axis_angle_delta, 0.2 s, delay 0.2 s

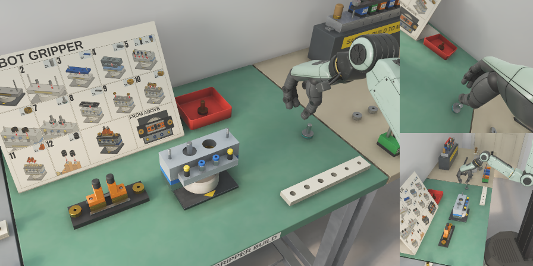R 504 -181 936, 8 -2 -100, 95 -31 8, 27, tips 19 33 149, 31 79 150, 9 79 150, -13 48 80. Camera 150 548 1524, 52 -54 -66, -72 -69 -1

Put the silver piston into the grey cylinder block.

position: -3.0 -1.4 -2.0; rotation: -0.13 0.98 -0.16 0.6; gripper: 2.8; thumb: 0.0 0.0 0.0; index: 0.0 0.1 -0.1; middle: 0.0 0.0 0.0; ring: 0.0 0.0 0.0
